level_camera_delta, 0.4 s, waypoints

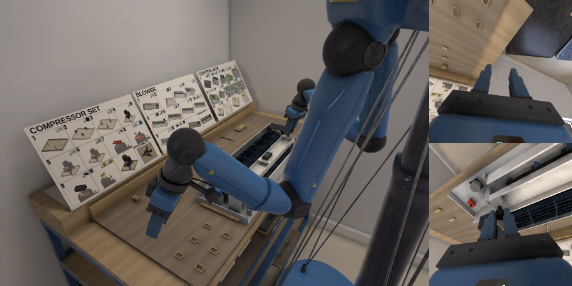R 339 529 1134, -17 97 20, -78 0 -62, 18. L -142 452 462, -37 93 3, -23 -6 -97, 39. Base. Camera 666, -1 46 89, 100 2 0

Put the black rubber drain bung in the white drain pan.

R499503500500500499482 L500500500 B500501500
